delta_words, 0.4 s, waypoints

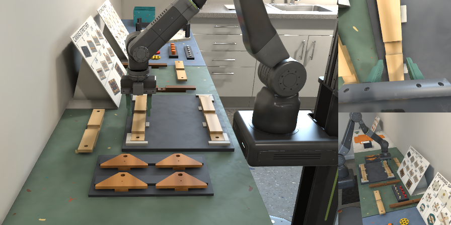R -90 498 1081, 0 100 0, 100 0 3, 52. Base. Camera 1396, 1 42 91, 100 -2 0

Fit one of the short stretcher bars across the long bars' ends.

R left 66 up 27 near 29 tipaway 0 open 8 B500500500
